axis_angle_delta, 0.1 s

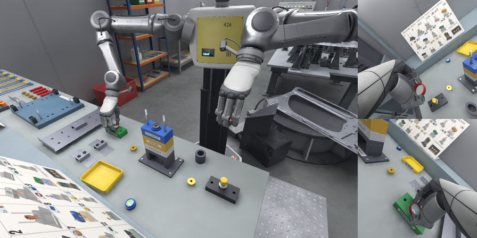R 500 -455 46, 0 0 -100, 100 3 0, 29, tips 15 27 134, 25 72 135, 7 73 136, -11 66 132. L 652 84 292, 0 0 -100, -97 25 0, 29, tips 15 -28 134, 25 -73 135, 6 -73 135, -12 -68 131. Base. Camera 1070 83 570, -78 -26 -57, -30 95 -4

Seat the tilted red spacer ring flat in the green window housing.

right position: 0.0 0.0 -0.1; gripper: 1.5; thumb: 0.0 0.3 -0.1; index: 0.0 -0.1 0.0; middle: 0.0 -0.2 -0.1
left position: 0.0 0.0 0.0; gripper: 1.4; thumb: -0.2 -1.3 -0.3; index: -0.1 0.9 -0.2; middle: 0.0 0.2 -0.1
base: 0.0 0.0 0.0
